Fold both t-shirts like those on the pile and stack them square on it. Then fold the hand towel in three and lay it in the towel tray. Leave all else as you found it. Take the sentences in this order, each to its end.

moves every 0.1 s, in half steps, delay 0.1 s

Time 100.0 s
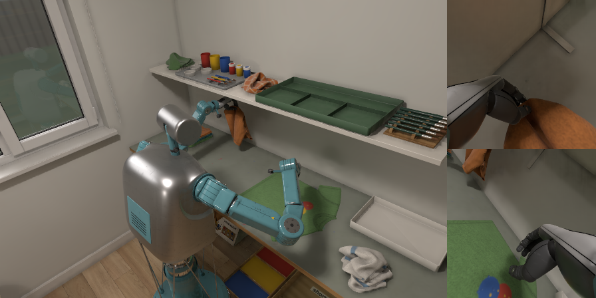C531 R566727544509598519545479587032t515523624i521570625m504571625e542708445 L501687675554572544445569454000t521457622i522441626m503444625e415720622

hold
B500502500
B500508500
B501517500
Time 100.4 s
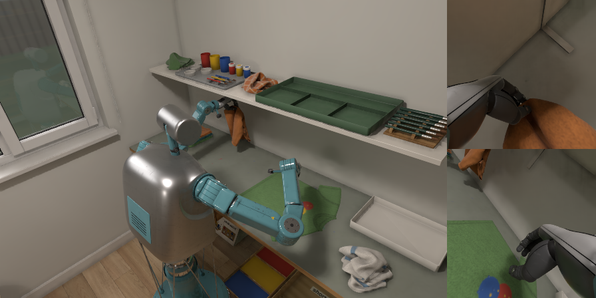C531 R566727544509598519545479587032t515523624i521570625m504571625e542708445 L501687675554572544445569454000t521457622i522441626m503444625e415720623

L497502504 B501528500
B501538501
B501546501
B501553501
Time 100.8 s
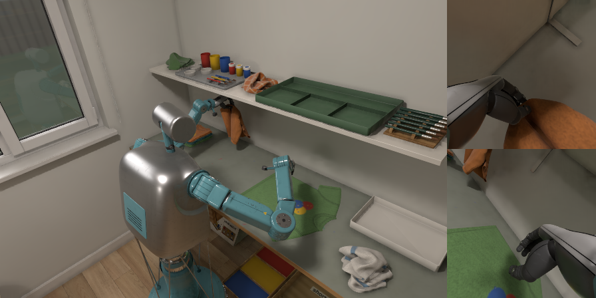C531 R559727552509598519545479587032t515523624i521570625m504571625e534708454 L493687684553572544445569454000t521457622i522441626m503444625e407720631

B501559500
B502563500
B502565501
B502565501
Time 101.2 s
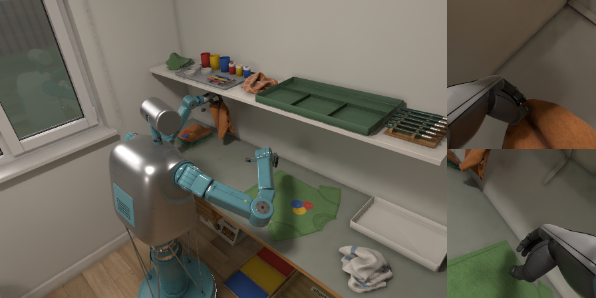C531 R543727569509598519545479587032t515523624i521570625m504571625e517708473 L478687700553572544445569454000t521457622i522441626m503444625e389720650

B501564501
B501562501
B501558501
B502552500
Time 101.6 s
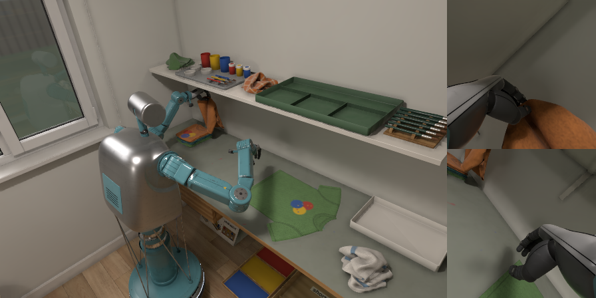C531 R523727590509598519544479587032t515523624i521570625m504571625e497708494 L457687722553572544445569454000t521457622i522441626m503444625e369720671

B502545500
B501536501
B500527501
B500517500
